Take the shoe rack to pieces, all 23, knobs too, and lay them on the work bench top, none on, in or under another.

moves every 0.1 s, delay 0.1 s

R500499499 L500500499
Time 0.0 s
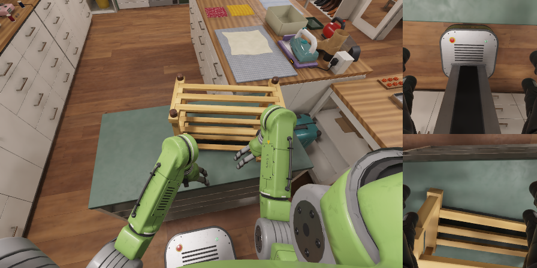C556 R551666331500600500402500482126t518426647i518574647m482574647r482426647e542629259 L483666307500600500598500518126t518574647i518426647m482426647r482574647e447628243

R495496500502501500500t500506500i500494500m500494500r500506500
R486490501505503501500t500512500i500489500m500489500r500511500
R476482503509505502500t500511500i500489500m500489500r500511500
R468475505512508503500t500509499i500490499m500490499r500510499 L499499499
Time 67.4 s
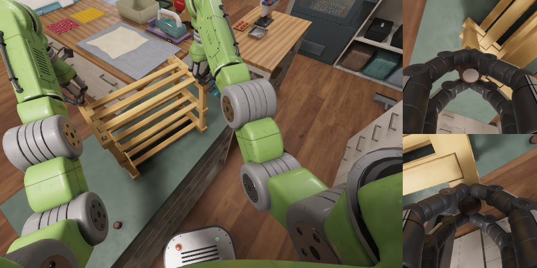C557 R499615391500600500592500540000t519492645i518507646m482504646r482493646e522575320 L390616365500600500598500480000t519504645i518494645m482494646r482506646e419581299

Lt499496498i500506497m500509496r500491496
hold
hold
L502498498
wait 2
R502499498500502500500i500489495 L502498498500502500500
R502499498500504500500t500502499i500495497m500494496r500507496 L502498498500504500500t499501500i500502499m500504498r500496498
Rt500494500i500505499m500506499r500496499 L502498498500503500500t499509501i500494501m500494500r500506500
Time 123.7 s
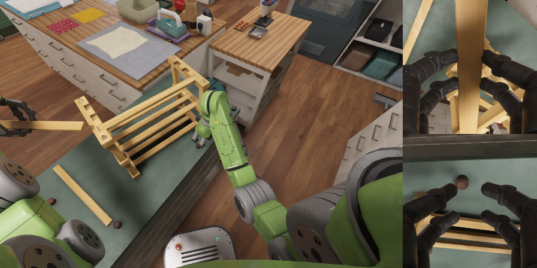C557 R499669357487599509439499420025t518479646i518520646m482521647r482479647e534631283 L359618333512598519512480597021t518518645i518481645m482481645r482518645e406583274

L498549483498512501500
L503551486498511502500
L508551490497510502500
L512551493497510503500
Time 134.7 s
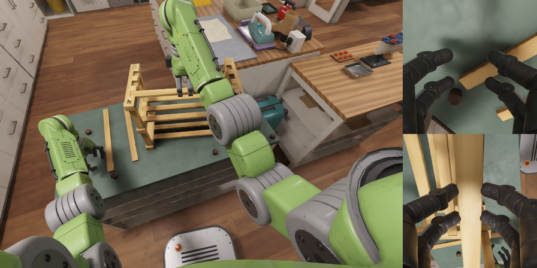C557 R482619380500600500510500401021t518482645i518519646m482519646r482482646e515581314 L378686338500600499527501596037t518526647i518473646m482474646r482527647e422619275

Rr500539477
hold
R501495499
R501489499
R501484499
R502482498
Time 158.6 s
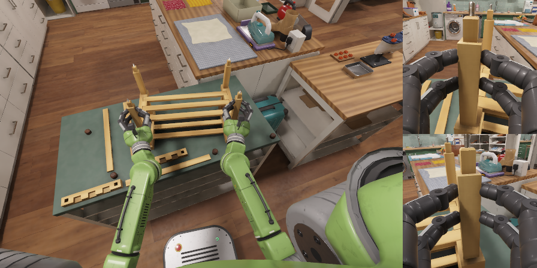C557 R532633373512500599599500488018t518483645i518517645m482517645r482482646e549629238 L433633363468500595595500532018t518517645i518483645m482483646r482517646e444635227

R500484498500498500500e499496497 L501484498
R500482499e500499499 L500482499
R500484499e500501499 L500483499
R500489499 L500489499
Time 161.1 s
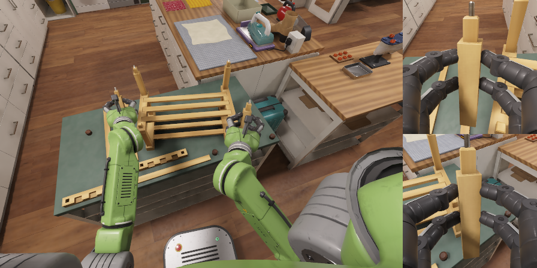C556 R533618339532539586594495467018t518483645i518517645m482517645r482482646e566625238 L418632371459541582591514539018t518517646i518483645m482483645r482517646e445622245

R509504465488513505500e499503514 L478518498484497496500e497495520
R511510468488514507500e500500508 L476521497485497496500e495496519
R513517472489514509500e499502501 L475524495485497496500
R516524480490514512500e495507494 L474525492485498495500
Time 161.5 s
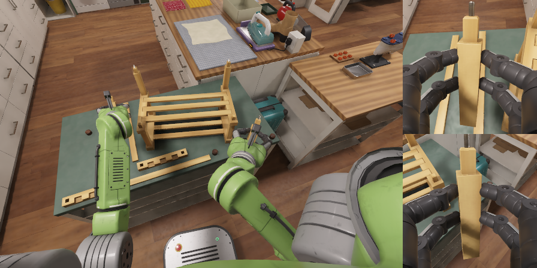C556 R538623323541558570587498450018t518483645i518517645m482517645r482482646e566625241 L406642370458562566590519539018t518517646i518483645m482483645r482517646e443620253

R518531488491514513500e495505494 L473526490485498494500e491493517
R518536499492513514500e494502490 L472527488485498494500e490491516
R518540509493512515500 L472528486486498494500
R518543518493511516500 L471530484486499493500
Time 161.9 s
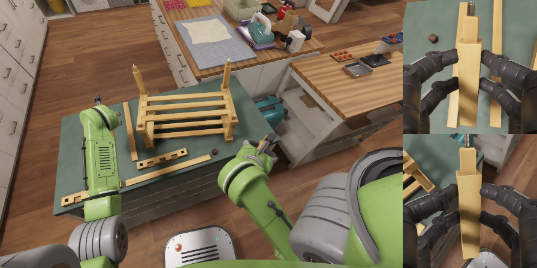C556 R544635321541572556577506436018t518483645i518517645m482517645r482482646e560629234 L396652365462577552591519537018t518517646i518483645m482483645r482517646e439616260

R516543524494510515500 L471529482486499492500
R514543530493510514500 L472529481487499492500
R512543535493509514500 L473529479488499493500
R511541538493509514500 L473528477488499493500
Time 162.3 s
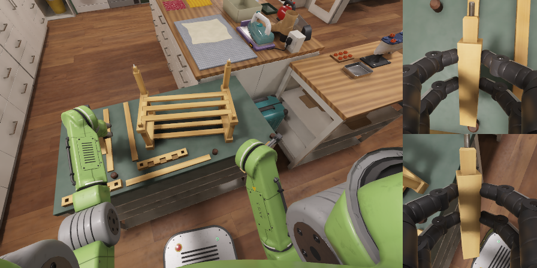C556 R551654332531585542564514424018t518483645i518517645m482517645r482482646e546637241 L385666358471589535592516535018t518517646i518483645m482483645r482517646e433615266

R511540538492509513500 L474526475488499492500
R509539539491508512500 L475525474488499491500
R507537541491508512500i500470486r500533482 L475525472489499491500
R506536542489509512500 L476525471489499491500
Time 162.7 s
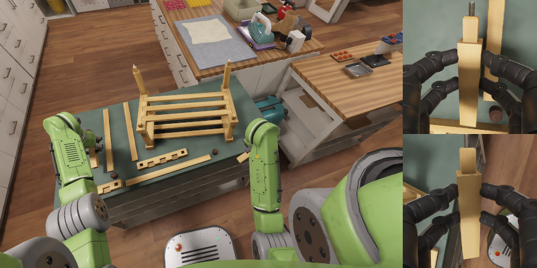C557 R554672348518594527550515415018t518483645i518517645m482517645r482482646e543640262 L374678346483597519594510533018t518517646i518483645m482483645r482517646e425613270

R505535541488509511500 L478525472489500490500
R504531535487508511500 L483524478489500490500
R503528528488508510500e505493531 L489523484491499491500e478500516
R502526516491506507500 L495521491495499495500
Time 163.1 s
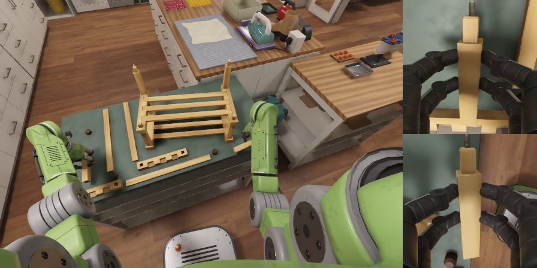C557 R556687363504600507537505407018t518483645i518517645m482517645r482482646e546637285 L366689336497600503594501533018t518517646i518483645m482483645r482517646e415612276

R501525506494503503500 L499519495498500499500
R501519501498501501500 L500513498
R500513498 L501508499
R500505499
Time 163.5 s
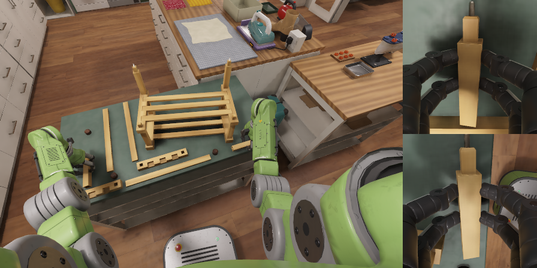C557 R556696366500600499533499406018t518483645i518517645m482517645r482482646e547637290 L365696334500600500594500533018t518517646i518483645m482483645r482517646e413614277

hold
hold
R500500500 L500500500500500500500
Lt501478489i500529486m500531485
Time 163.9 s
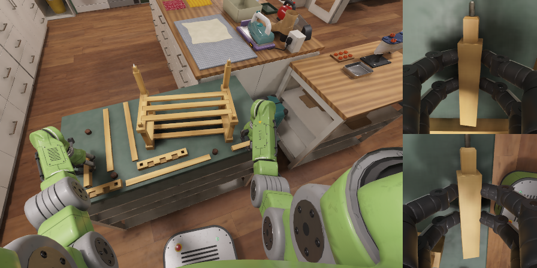C556 R556696367500600500533500406018t518483645i518517645m482517645r482483646e547637290 L364696335500600500594500533018t518517646i518483645m482483645r482517646e413614278

hold
hold
R500499499 L500499499
hold
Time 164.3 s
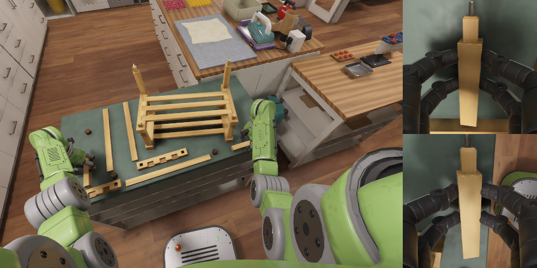C557 R556696367500600500533500406018t518483645i518517645m482517645r482483646e547637290 L364696335500600500594500533018t519517645i518483645m482483645r482517646e413614277

hold
Rm500472487r500533481
Rt500521490i500471486m500473488r500532482 Li500528486m500529485r500469484
Rt500510496i500485495m500486495r500516493 Lt500489496i500514495m500515495r500484494
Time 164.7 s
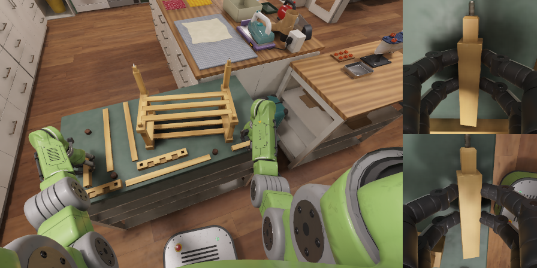C557 R556696366500600500533500406018t518483645i518517645m482517645r482483646e547637290 L364696334500600500594500533018t519517645i518483645m482483645r482517646e413614277

Rt500499500i500499500m500499500r500500501 Lt500501500i500501500m500501500r500500501
Ri500501500m500501500r500499500 Li500499500m500499500r500501500
Rt500499500i500501500m500501500r500499500 L501500499t500501500i500499500m500499500r500501499
Rt500499500i500502500m500502500r500499500 Lt500501500i500498500m500498500r500501499
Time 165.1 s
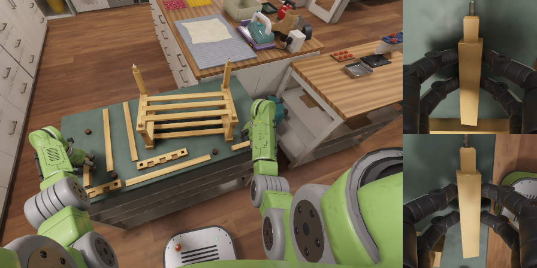C557 R556696367500600500533500406022t518481645i518519646m482519645r482480646e547637290 L364696334500600500594500533022t519519646i518481645m482481646r482520646e413614277

Rt500497500i500503500m500503500r500498500 Lt500503500i500497500m500497500r500502500
Rt500497500i500503500r500497500 Lt500506500i500494501m500494500r500505500
Ri500503500m500503500r500496500 Lt500505500i500495501
Rt500498501i500503501m500503501 Lm500496501
